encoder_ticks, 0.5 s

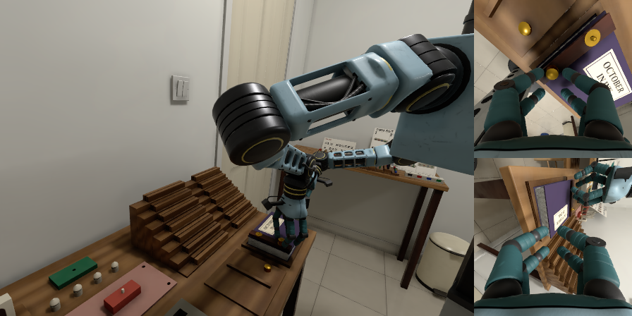R joints 33 24 -59 72 107 -63 -93, 407 32 89, -25 85 -47, -13 45 88, 12, tips 18 -14 131, 19 14 131, -19 14 131, -19 -14 131. L joints 43 69 -91 132 -135 70 55, 266 223 64, 0 0 -100, 96 -29 0, 26, tips 19 21 131, 19 -21 131, -19 -21 131, -19 21 131. Torso joints 812. Base. Camera -101 684 454, 78 -56 -28, -56 -83 8
2424,2319,1378,2863,3267,1332,994,12,18,-14,131,19,14,131,-19,14,131,-19,-14,131,2533,2830,1016,3546,515,2844,2671,26,19,21,131,19,-21,131,-19,-21,131,-19,21,131,812,0,0,2048

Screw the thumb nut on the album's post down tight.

2424,2319,1378,2862,3267,1332,994,12,18,-14,131,19,14,131,-19,14,131,-19,-14,131,2456,2824,1133,3512,543,2861,3448,12,19,13,131,19,-17,131,-19,-14,131,-19,13,131,812,0,0,2048
